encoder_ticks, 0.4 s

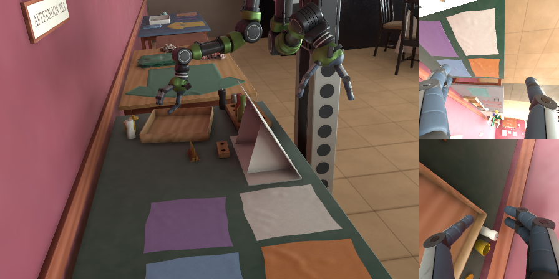R joints -19 4 82 6 -77 -20, 561 -3 157, 60 51 -62, 51 36 78, 54, tips 0 -36 145, 12 35 147, -12 35 146. L joints 87 -20 139 -30 -88 -97, 67 556 343, 19 42 -89, -97 23 -9, 126, tips 0 75 145, 12 -74 147, -12 -74 147. Torso joints 840. Base. Camera 511 1633 743, -7 -90 -42, -99 11 -7
1835,2095,2985,2122,1176,1820,54,0,-36,145,12,35,147,-12,35,146,3037,1817,3629,1705,1050,949,126,0,75,145,12,-74,147,-12,-74,147,840,0,0,2048

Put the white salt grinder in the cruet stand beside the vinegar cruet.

1838,2165,2904,2062,1219,1628,54,0,-36,145,12,35,147,-12,35,146,3038,1817,3629,1705,1051,948,126,0,75,145,12,-74,147,-12,-74,147,840,0,0,2048
